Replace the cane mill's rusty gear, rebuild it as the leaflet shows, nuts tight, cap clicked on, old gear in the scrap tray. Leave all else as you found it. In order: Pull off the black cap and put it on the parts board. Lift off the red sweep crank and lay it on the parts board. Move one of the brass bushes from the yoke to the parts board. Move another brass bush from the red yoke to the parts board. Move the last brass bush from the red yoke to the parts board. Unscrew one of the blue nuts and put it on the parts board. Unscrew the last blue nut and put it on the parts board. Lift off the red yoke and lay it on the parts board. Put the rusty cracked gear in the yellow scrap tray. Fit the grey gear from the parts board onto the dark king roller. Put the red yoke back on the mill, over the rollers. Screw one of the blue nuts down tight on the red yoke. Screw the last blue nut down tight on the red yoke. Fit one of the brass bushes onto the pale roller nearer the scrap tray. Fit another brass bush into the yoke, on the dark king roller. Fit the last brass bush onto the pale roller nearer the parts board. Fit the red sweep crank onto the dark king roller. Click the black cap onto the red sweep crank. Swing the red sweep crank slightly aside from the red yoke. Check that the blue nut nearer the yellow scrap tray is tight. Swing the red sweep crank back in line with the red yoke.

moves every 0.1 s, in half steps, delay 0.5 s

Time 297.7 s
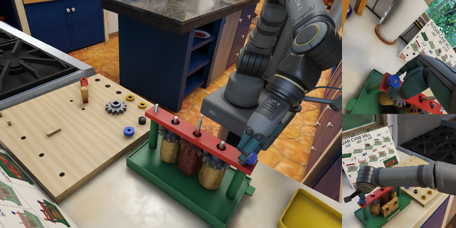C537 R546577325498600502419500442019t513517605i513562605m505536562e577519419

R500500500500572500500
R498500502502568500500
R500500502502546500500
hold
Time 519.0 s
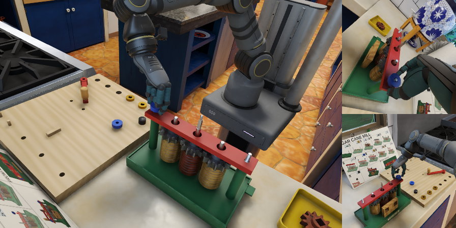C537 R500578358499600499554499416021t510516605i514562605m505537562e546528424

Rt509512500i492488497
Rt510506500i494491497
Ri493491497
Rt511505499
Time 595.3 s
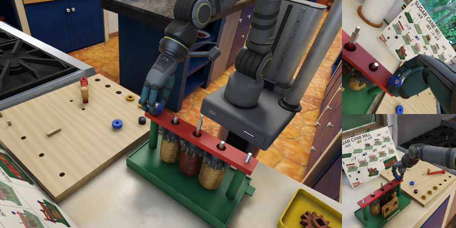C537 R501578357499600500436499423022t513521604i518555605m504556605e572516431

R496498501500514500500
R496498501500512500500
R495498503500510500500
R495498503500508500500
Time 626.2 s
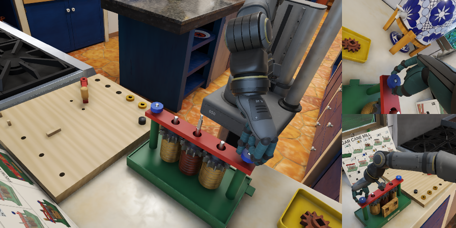C537 R545577325499600499522500402010t504523605i523553606m505538559e567520420

Rt502495499i499504500
Rt500496500
Rt494498500i505502500
Rt488501500i511499500
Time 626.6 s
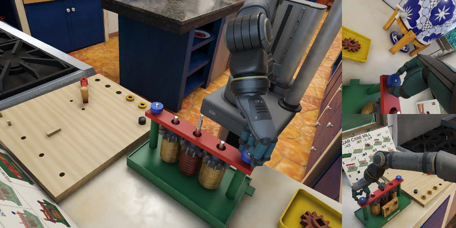C537 R545578325499600499522500402014t511520605i514556605m505538559e567520420

Rt484505500i514495500
Rt488507500i511493500
Rt496509500i503492499
Rt505512500i496489498
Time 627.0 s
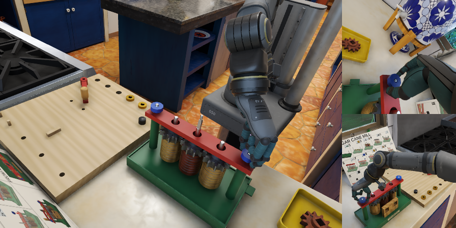C537 R545578325499600499522500402019t514517604i512559605m505538559e567520420

Rt509513499i493487497
Rt510508499i494490497
R498500502t510508499
Rt510507499i494490496
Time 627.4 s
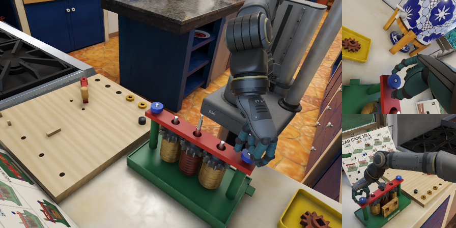C537 R545577325499600499522500402015t499519605i526556605m505538559e567520420

Rt511508498i494490496
Rt511509498i493490496
Rt512510497i493490496
Rt511511497i493489496
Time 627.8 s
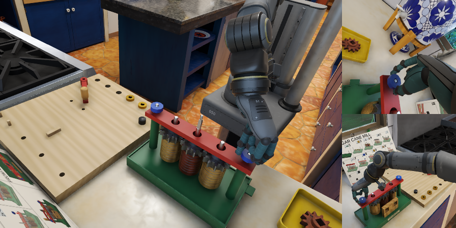C537 R545577325499600499522500402007t500525605i525552606m505538559e567520420

Rt511512497i495488496
hold
Rt504499500i498501500
Rt502496499i499504500
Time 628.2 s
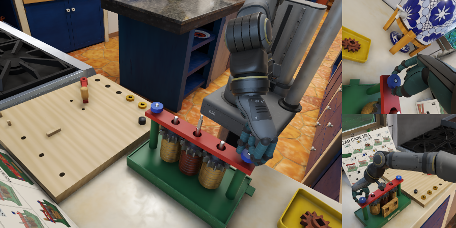C537 R545578325499600499522500402011t504523605i522554606m505538559e567520420

Ri499504500
Rt498497500i503503500
Rt491500500i509500500
Rt485504500i513496500
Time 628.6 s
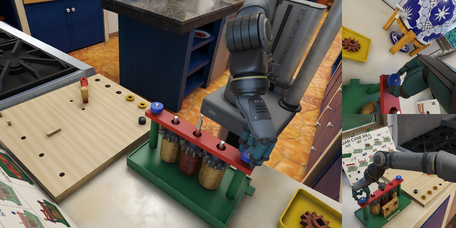C537 R545578325499600499522500402014t512520605i513556605m505538559e567520420

Rt485506500i513494500
Rt493508500i507492499
Rt502511499i499490498
Rt509513499i494487497
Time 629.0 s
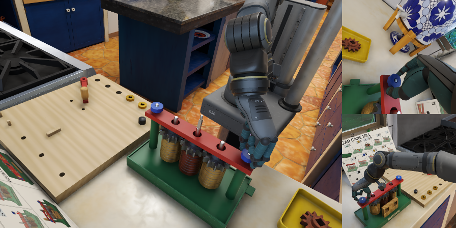C537 R545578325499600499522500402020t513516604i513560605m505538559e567520420

Rt511509499i493489497
hold
Rt510507499i493490496
Rt510508498i493490496
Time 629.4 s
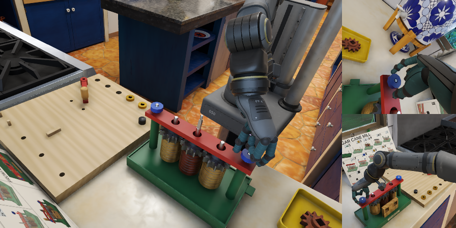C537 R545578325499600499522500402013t497521605i528555605m505538559e567520420

Rt510508498i493490496
Rt510509498i493490496
Rt511510497i494489496
Ri495488496
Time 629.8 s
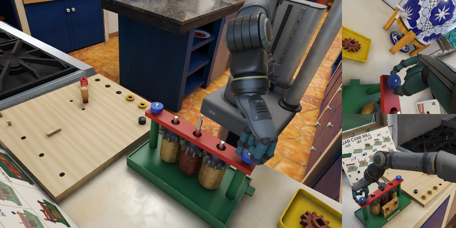C537 R545578325499600499522500402007t501525605i526552605m505538559e567520420

Rt509512496
Rt504500500i497500500
Rt502498500i498502500
Rt501495500i499504500
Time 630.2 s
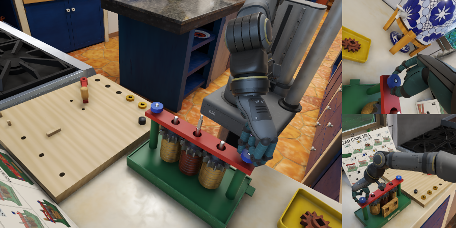C537 R545578325499600499522500403012t506522605i520555606m505538559e567520420

Rt499496500i501503500
Rt493498500i506501500
Rt487502500i512498500
Rt485506500i514494500
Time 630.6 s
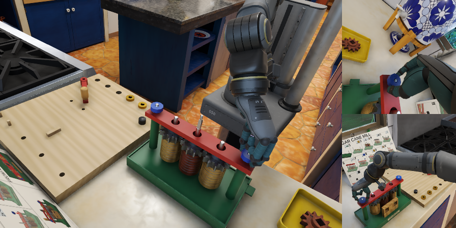C537 R545578325499600499522500402015t514520605i513556605m505538559e567520420

Rt489508499i509493499
Rt498510500i502491499
Rt506512499i495489497
Rt509513499i493487497
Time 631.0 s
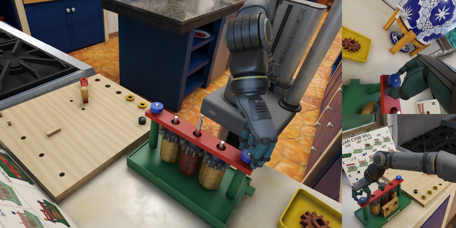C537 R545578325499600499522500402021t512515605i514560606m505538559e567520420

Rt510508499i494490497
Rt510507499i494490497
Rt510507499
Rt511508498i493490496
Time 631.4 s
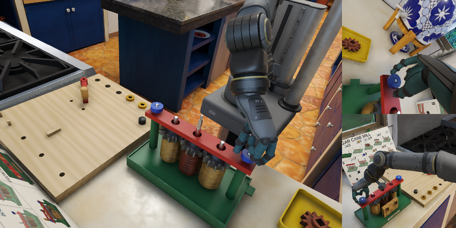C537 R545578325499600499522500402010t498523605i527553605m505538559e567520420

Rt511509498i493490496
Rt512510497i493490495
Rt511511497i494489496
Rt510512496
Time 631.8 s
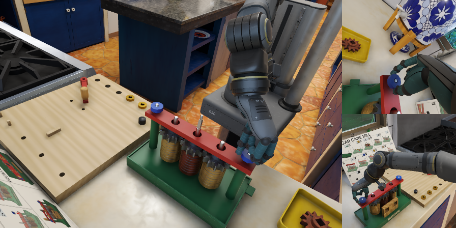C537 R545578325499600499522500402007t501525605i525552606m505538559e567520420

hold
Rt503499500i497501500
Rt502496500i498504500
Rt501496500
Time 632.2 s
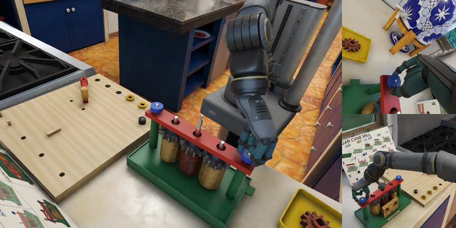C537 R545578325499600499522500403013t507521605i519555606m505538559e567520420

Rt496497500i504503500
Rt489501500i510499500
Rt485505500i514496500
Rt486507500i512494500
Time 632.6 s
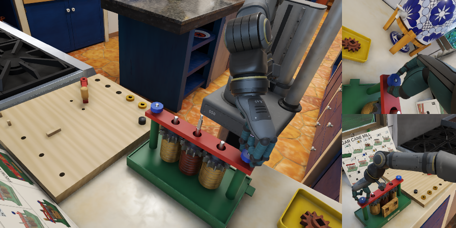C537 R545578325499600499522500402015t513519605i514556605m505538559e567520420

Rt495508500i505492499
Rt503511499i497489498
Rt509513498i493487496
Rt510509499
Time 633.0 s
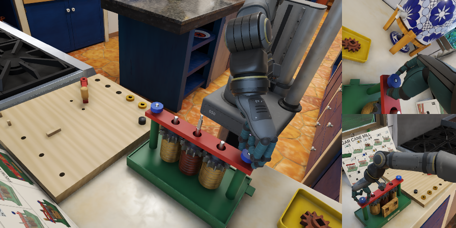C537 R545578325499600499522500402021t510516605i517560606m505538559e567520420

Ri494490497
Rt511507499
Ri493490496
Rt511508498i493490496
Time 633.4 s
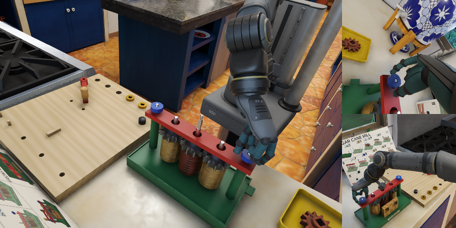C537 R545578325499600499522500402008t499524605i527552605m505538559e567520420

Rt512509498i493489496
Rt512510497i494489496
Rt511511497i495488496
hold
